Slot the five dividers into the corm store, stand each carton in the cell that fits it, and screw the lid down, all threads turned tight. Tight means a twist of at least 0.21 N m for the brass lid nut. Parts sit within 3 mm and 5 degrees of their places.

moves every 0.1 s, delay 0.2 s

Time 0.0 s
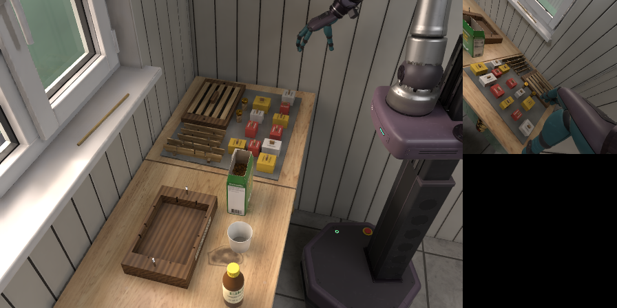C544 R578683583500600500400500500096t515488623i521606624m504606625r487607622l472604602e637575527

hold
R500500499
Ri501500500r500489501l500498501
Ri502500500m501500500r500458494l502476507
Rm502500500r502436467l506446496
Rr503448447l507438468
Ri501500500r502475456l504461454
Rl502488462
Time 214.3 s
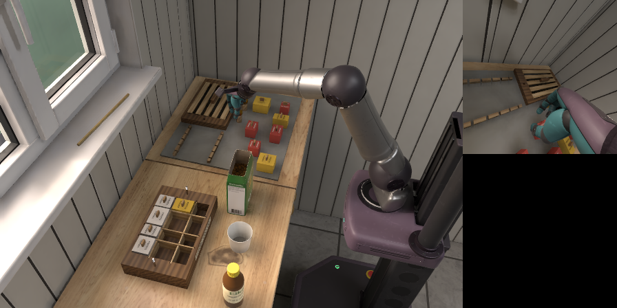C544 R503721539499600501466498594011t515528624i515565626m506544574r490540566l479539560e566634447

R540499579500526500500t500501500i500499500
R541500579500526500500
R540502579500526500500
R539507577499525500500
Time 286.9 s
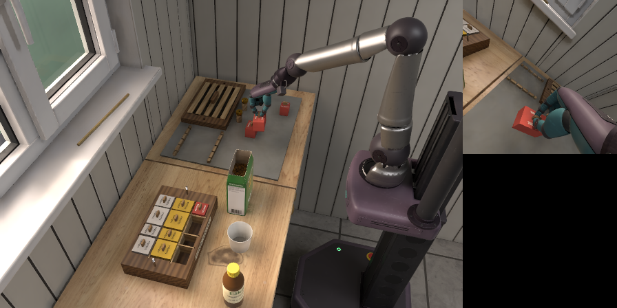C544 R524720533501600500405501530000t515539624i517555625m506545563r490542556l478542551e609621483

R436500449500499501500
R439500445
R443500440
R448500436
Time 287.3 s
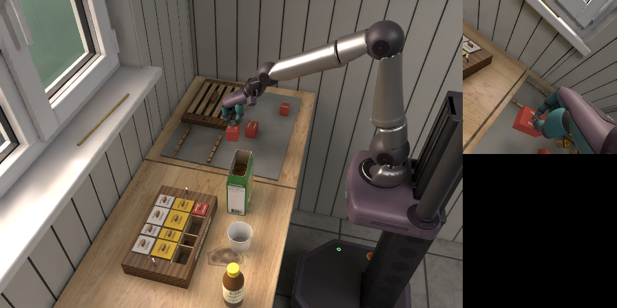C544 R497720518500600500404500529000t515539624i517555625m506545563r490542556l478542551e596624483

R457500429
R465500424500499500500
R476499421
R485498420
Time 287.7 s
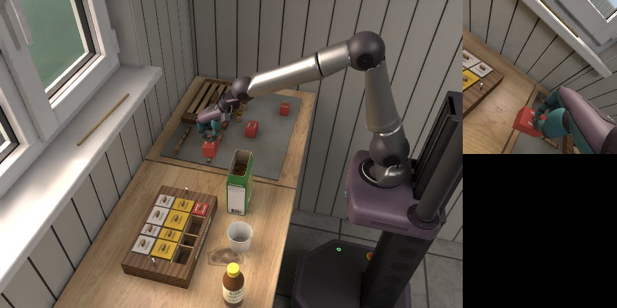C544 R479720497500600500404500528000t515539624i517555625m506545563r490542556l478542551e583628476

R493498419500499501500t503510497r500501499
R498498417
R500499416
R500501418
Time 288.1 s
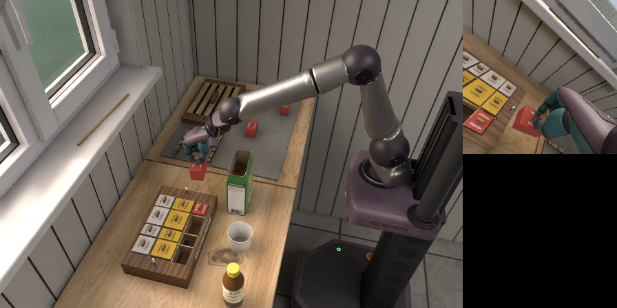C544 R471720470500600500404500527000t515539624i517555625m506545563r490542556l478542551e579630463

R500511427
R500522440
R500528462
R501528480
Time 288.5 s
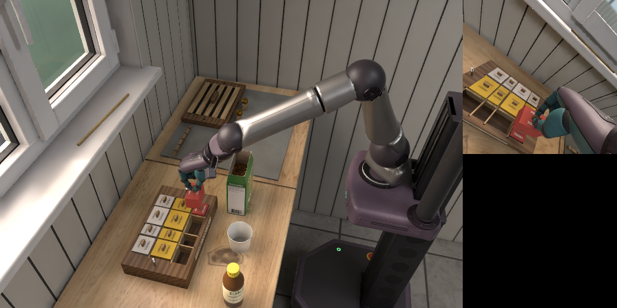C544 R470721442500600500404499526000t516539624i517555625m506545563r490543556l478542551e578633450

R501518494
hold
hold
hold
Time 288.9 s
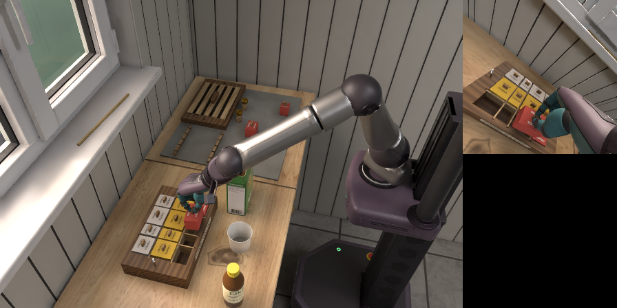C544 R470730432500600500404500527000t516539624i517555625m506545563r490543556l478542551e575637443

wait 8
R501500501501500501500
R501501502501501502500
R501502502501502502500
R501503502500503503500
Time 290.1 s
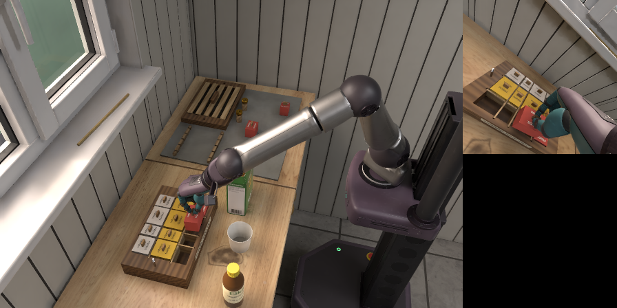C544 R470730432499600500404499527000t516539624i517555625m506545563r490543556l478542551e575638443

R502503502501504503500
R502504501501504503500
R502505501501503503500
R502508501
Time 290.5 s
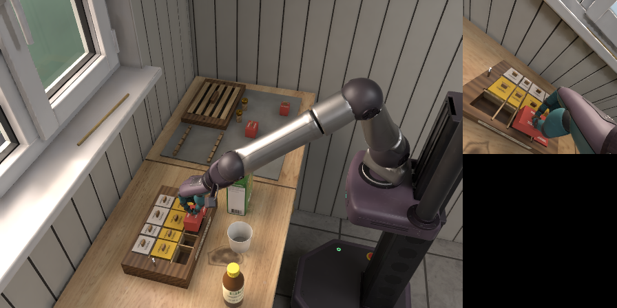C544 R470732433497600501404497529000t516539624i517555625m506545563r490543556l478542551e576638440

R501511502500502502500
R501512501500501501500
R501509501
hold
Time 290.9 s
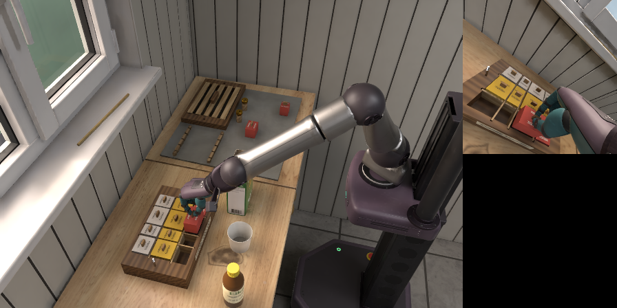C544 R470734433494600502405494532000t516539624i517555625m506545563r490543556l478542551e576640437

hold
hold
hold
hold
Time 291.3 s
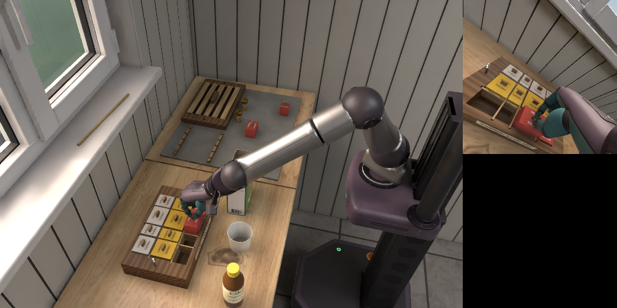C544 R470737433494600503406493533000t516539624i517555625m506545563r490543556l478542551e575641436

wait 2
R501506500
R500513500
R500519500
R501519501t502507498i501492497
R502513501t500502499i500497499
Rt500499500i500501500
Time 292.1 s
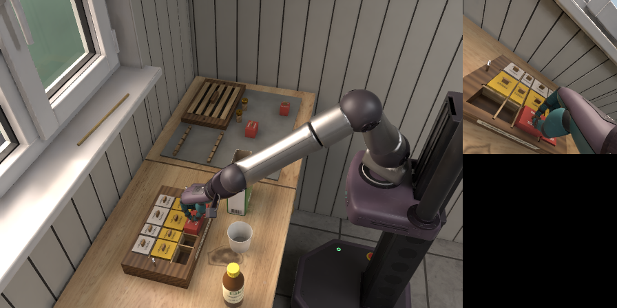C544 R469741433494600502406493533000t516539624i517555625m506545563r490543556l478542551e574643434

R502501500t500497500i500504500
Rt501495500i500505500
Rt500488500i499512500m500499505r500498504l500498504
Rt499486500i498510500m500499504l500499503
